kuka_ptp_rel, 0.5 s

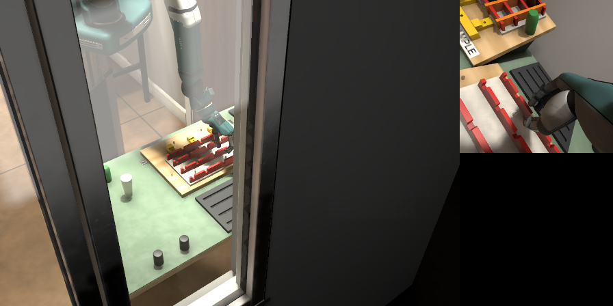R joints 13 62 113 -33 -2, 545 -101 69, -1 -2 -100, 98 -21 0, 20, tips 15 29 124, 24 64 126, 6 64 125. Torso joints 838. Base. Camera 1104 -1374 1257, -29 69 -66, 92 39 1

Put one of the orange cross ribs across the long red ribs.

PTP_REL {A1 -6.24, A2 -1.41, A3 -0.38, A4 6.44, A5 -14.30}
GRIP(20.0)
